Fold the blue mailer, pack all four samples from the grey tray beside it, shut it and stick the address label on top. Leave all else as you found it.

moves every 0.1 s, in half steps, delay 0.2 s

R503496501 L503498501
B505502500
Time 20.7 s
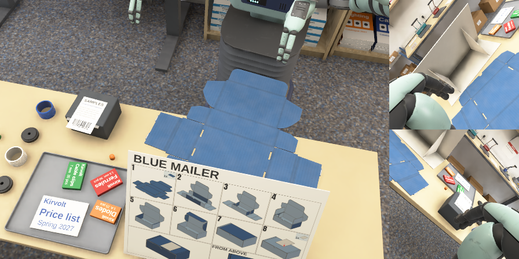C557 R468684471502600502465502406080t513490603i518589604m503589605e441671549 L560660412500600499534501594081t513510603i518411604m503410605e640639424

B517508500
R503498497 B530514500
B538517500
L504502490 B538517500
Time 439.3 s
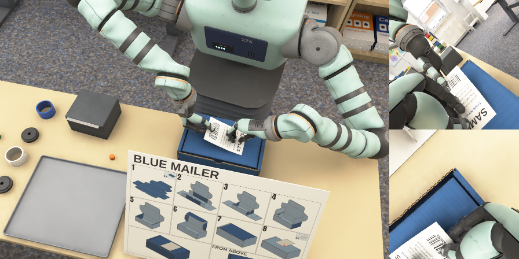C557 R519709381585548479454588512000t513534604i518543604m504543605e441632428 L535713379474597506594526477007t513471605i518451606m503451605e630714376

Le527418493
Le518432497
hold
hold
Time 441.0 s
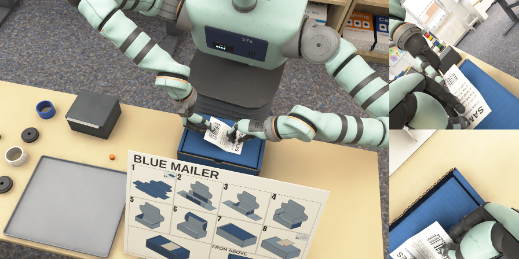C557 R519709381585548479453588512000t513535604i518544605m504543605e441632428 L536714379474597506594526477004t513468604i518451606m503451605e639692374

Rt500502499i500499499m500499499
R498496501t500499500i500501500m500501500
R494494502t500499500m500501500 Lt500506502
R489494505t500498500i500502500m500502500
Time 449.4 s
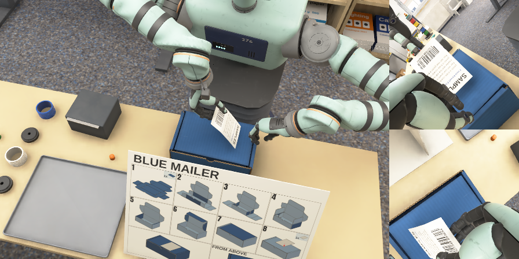C557 R523689381577563490438578510020t513523604i518556605m504556605e449623430 L551705373494600501597506476013t528465604i518437607m503442608e645677378

Ri500500501 Li501484487
Lt496490490i500495495
Lt497499501i500503503m500508506
Lt495507509i502508507m500550517
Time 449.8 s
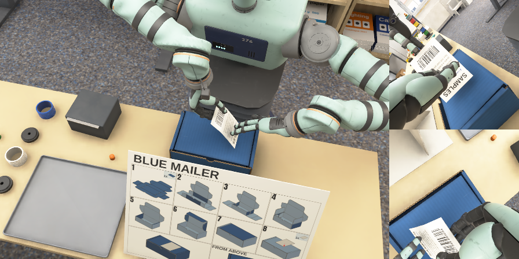C557 R523689381577563490438578510020t513523604i517556605m504556605e449623430 L551705373494600501597506476026t553418566i522382584m503376591e645677378

Lt488512514i502519514m501584493
Lt481516512i501521514m501575458
Ri501500499 Lt483512506i500516510m503538448
Lt490507503
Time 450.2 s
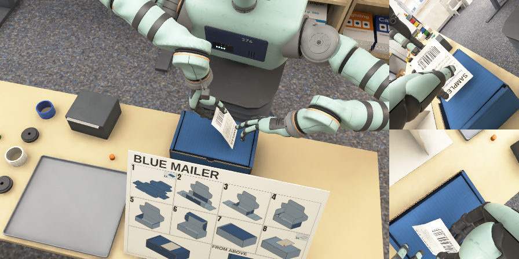C557 R523689381577563490438578510020t513523604i517556606m504556605e449623430 L551705373494600501597506476000t545422573i524391592m502428606e645677378

Lt496502500i500504502
Lt499502501
Lt500502500
hold
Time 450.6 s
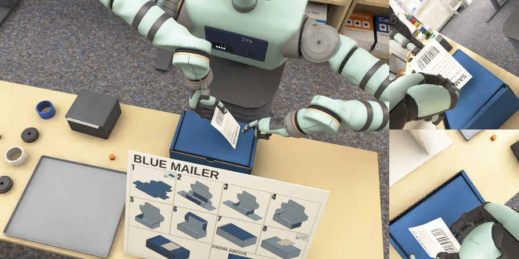C557 R523689381577563490438578510020t513523604i518556605m504556605e449623430 L551705373494600501597506476000t528433579i524406602m505466554e645677378

Ri499500500 Lt499501500
hold
hold
hold
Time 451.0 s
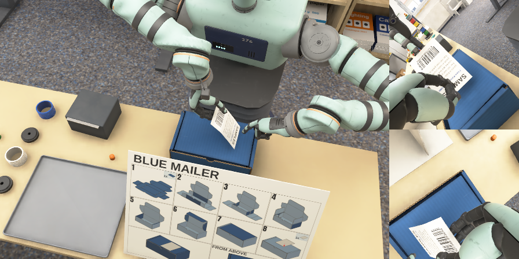C557 R523689381577563490438578510020t513523604i518556605m504556605e449623430 L551705373494600501597506476000t528434579i524407602m505466554e645677378

hold
R497512503i500499501 L499500503
R493528505 L497502503499498498500
R488530503 L494504502
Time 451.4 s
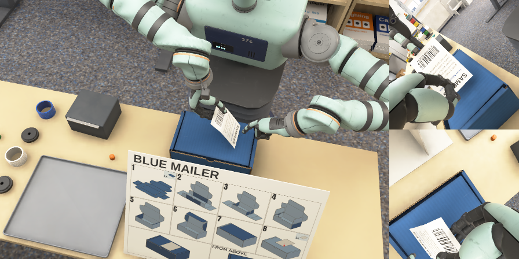C557 R523689381577563490438578510020t513523604i517556605m504556605e449623430 L551705373494600501597506476000t527435579i524407602m505466554e645677378

R482526503 L494504502
R479524507 L494504502
R478524509 L493506505498500501500
R482524508i501500499 L490508506
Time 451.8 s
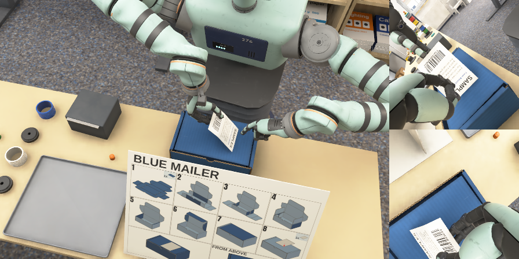C557 R521695381577563490438578510020t513523604i517555606m504556605e447625428 L550706373495600501597505477000t527435579i524407602m505466554e644678377

R483526507i501501499 L487508505
R485528506 L483510507
R487528505 L480514508
R489526505 L476516510
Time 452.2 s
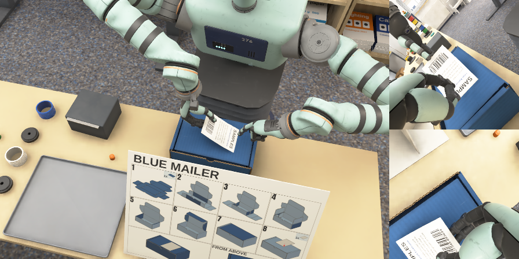C557 R517701382577563490438578510020t513523604i518555605m504556605e444628428 L548709373495600501597505477000t527435579i524407602m505466554e643679376

R490524506 L477516507
R493514505 L487510505
Ri499500500
hold
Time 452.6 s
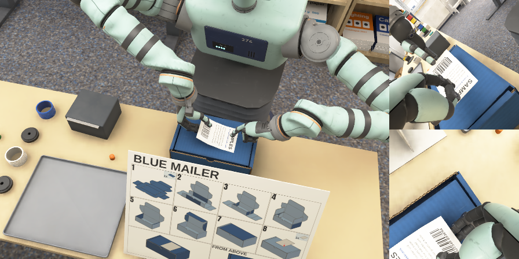C557 R515708383577563490438578510020t513523604i518556605m504556605e443630427 L543713375495600501597505477000t527435579i524407602m505466554e639683373

hold
Ri500500501
L499498503
L499504503
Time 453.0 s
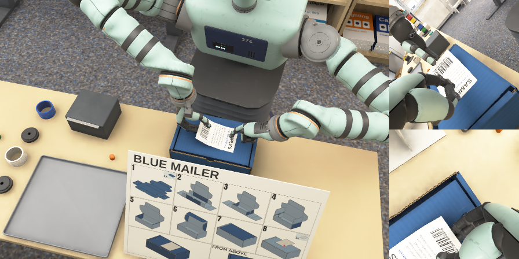C557 R514708383577563490438578510020t513523604i518556605m504556605e442630427 L543713375495600501597505477000t527435579i524407602m505466554e639684373

L499512503
L498516501
L498512501
Ri500499499 L498508501
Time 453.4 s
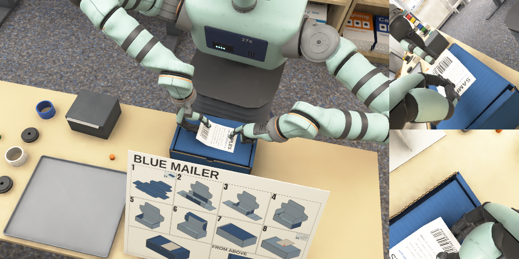C557 R514708383577563490438578510020t513523604i518557606m504556605e442630427 L543714375495600501597505477000t527435579i524407602m505466554e639685373

L499506503
L499506503
L497508503
Li500502501
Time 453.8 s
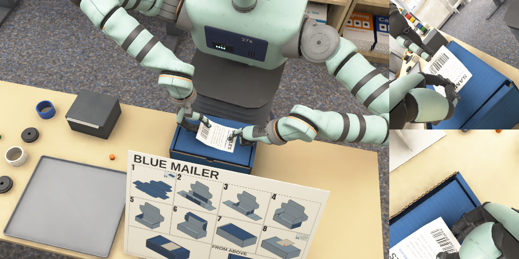C557 R514708383577563490438578510020t513523604i518556605m504556605e442630427 L542717375494600501597506477000t527435579i524407602m505466554e639686373

Li500503501
Ri500501500
Li500504501
hold
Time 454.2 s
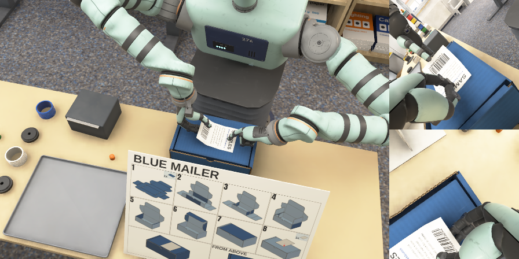C557 R515708383577563490438578510020t513523604i518555605m504556605e442631427 L542717375493600501597507477000t527435579i524406601m505466554e639687373

L499500503
Ri500500501 L501490502
L494480502i501504502
L482476508i501504501
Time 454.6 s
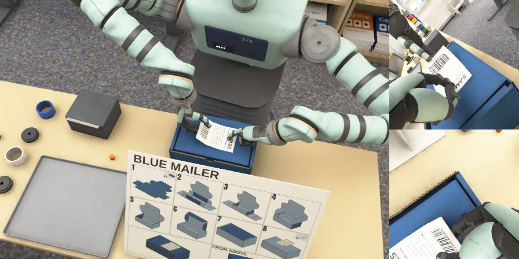C557 R514709383577563490438578510020t513523604i518556605m504556605e442631427 L542717375493600501597507477000t527435579i524406601m505466554e639687373

L468482511i500499500
L458492513
L458500513
Ri500500499 L473506509
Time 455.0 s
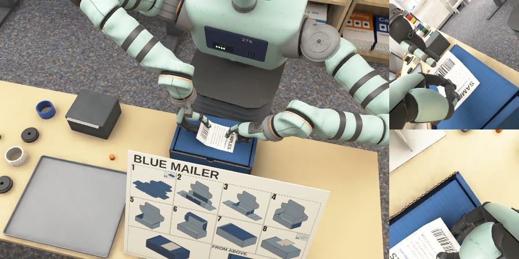C557 R514708383577563490438578510020t513523604i518556606m504556605e442630427 L538714376495600501597505477000t527435579i525411603m505466554e634685370

L487510505
L495512504
L497512503
L502510504
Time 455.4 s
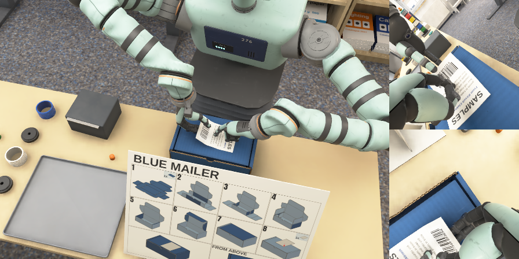C557 R514708383577563490438578510020t513523604i518556605m504556605e442630427 L532716377495600501597505477000t527435579i524408602m505466554e628688366

L503512501
Ri500498500 L501512502
L501512502
Li500505502
